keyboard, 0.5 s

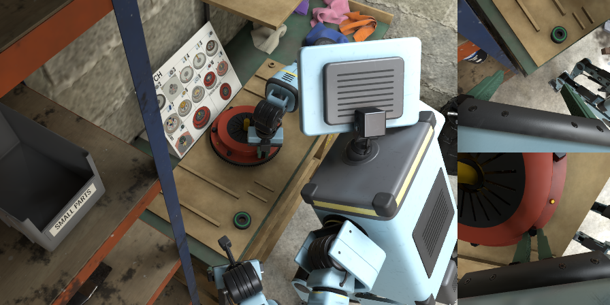R 116 1163 803, 0 100 0, 100 0 -4, 14. L 11 1083 381, -9 88 47, 98 0 19, 110. Base. Camera 1237, 0 82 57, 100 0 0

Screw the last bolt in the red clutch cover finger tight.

R> z15
